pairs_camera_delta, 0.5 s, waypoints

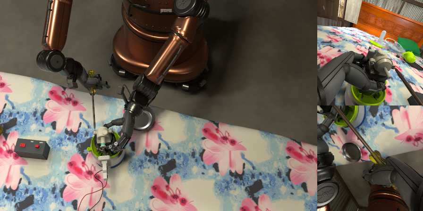R -172 -79 1282, 97 -1 24, -21 48 85, 0, tips 25 44 97, 17 34 55, 5 33 55, -8 28 50. L -171 108 1217, -87 47 14, -37 -83 42, 56, tips 11 -4 104, 17 -72 105, 3 -72 105, -11 -77 102. Camera 1273, 1 -45 -89

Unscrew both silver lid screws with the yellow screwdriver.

R: position x=+2 y=+0 z=-1 rotation rx=+0.1 ry=+0.6 rz=+0.0 thumb thumb_x=+0 thumb_y=+1 thumb_z=+0 index index_x=+0 index_y=+2 index_z=-6 middle middle_x=+0 middle_y=+2 middle_z=-6 ring ring_x=+0 ring_y=+4 ring_z=-2 | L: position x=+0 y=+0 z=+0 rotation rx=+0.0 ry=+0.0 rz=+0.1 grip=-15 thumb thumb_x=+1 thumb_y=-33 thumb_z=-5 index index_x=+0 index_y=+20 index_z=-3 middle middle_x=+0 middle_y=+11 middle_z=-2 ring ring_x=+0 ring_y=+5 ring_z=+0
